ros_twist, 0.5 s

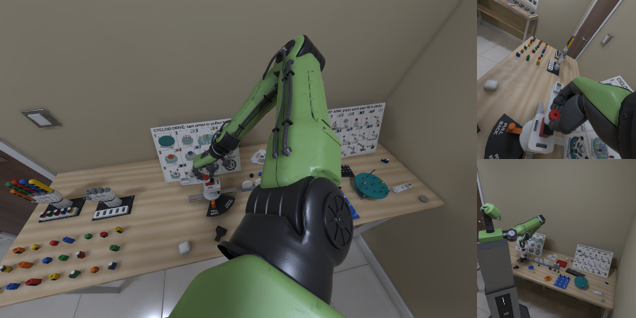R 409 -311 193, -3 6 -100, 87 50 0, 18, tips 13 29 124, 24 62 126, 6 62 125, -10 42 57. Base. Head -58 50. Camera 90 -66 757, 34 -54 -77, -85 -53 0

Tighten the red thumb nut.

twist: {linear: {x: 0.000, y: 0.000, z: 0.000}, angular: {x: 0.00, y: 0.00, z: 0.00}}
gripper: {position: 0.033}
thumb: {thumb_x: 0.001, thumb_y: -0.015, thumb_z: 0.000}
index: {index_x: 0.000, index_y: 0.021, index_z: 0.000}
middle: {middle_x: 0.000, middle_y: 0.017, middle_z: 0.000}
ring: {ring_x: 0.000, ring_y: -0.002, ring_z: 0.010}
cmd_vel: {linear: {x: 0.000, y: 0.000}, angular: {z: 0.000}}
head: {pan: 0.00, tilt: 0.00}
